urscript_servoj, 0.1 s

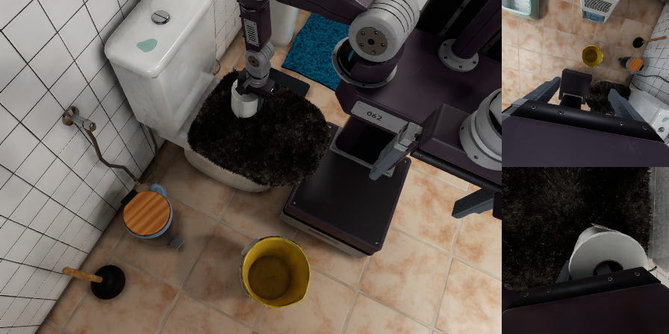R joints 99 89 103 -1 -12 -98, 19 -454 499, 0 0 -100, 0 -100 0, 33. L joints -35 38 27 0 114 35, 402 -57 1117, 0 0 -100, 0 -100 0, 110. Torso joints 575. Camera 661 -218 1566, -37 -12 -92, -44 89 6
servoj([1.7266, 1.5512, 1.7959, -0.0153, -0.2112, -1.7109]) # right
rq_move(179) # right
servoj([-0.6163, 0.6718, 0.4770, 0.0009, 1.9929, 0.6156]) # left
rq_move(0) # left
set_torso([0.575])

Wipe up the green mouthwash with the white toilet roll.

servoj([1.7245, 1.5229, 1.8274, -0.0144, -0.2134, -1.7097]) # right
rq_move(186) # right
servoj([-0.6162, 0.6714, 0.4779, 0.0011, 1.9923, 0.6155]) # left
